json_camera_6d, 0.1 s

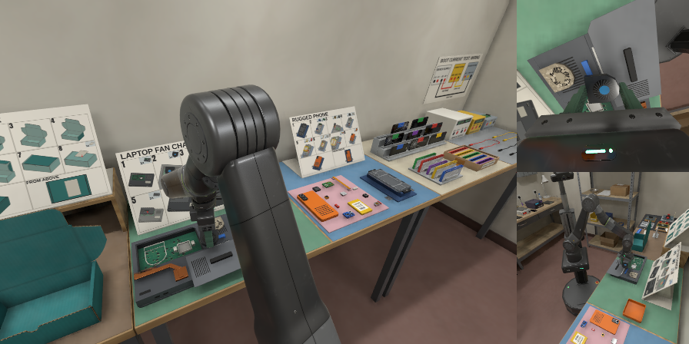R -154 199 777, 0 85 52, 19 51 -84, 61. Base. Camera 659, 0 -85 -52
{"arm": {"position": [-0.154, 0.199, 0.777], "rotation": [0.982, -0.102, 0.160, 0.190, 0.509, -0.840], "gripper": 0.061}, "base": [0.000, 0.000, 0.000]}

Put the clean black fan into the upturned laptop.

{"arm": {"position": [-0.207, 0.202, 0.772], "rotation": [0.964, -0.135, 0.230, 0.267, 0.500, -0.824], "gripper": 0.051}, "base": [0.000, 0.000, 0.000]}
